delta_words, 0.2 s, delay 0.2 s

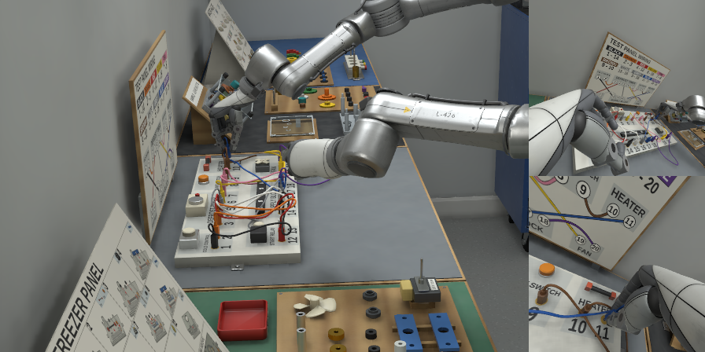R -124 670 2059, 0 100 -1, -96 0 27, 0, tips 17 40 135, 17 62 136, 7 49 68, -11 46 60. L 66 534 1531, 13 48 87, 99 0 -15, 12, tips 16 -30 122, 18 -71 124, 7 -47 80, -11 -43 71. Base. Camera 734, -2 34 94, 100 5 0

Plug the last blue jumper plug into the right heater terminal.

R down 5 tipaway 0t506542479i508464480m500500500r500500500 L right 0 open 1t500500500i500500500m500500500r500499499 B500500500
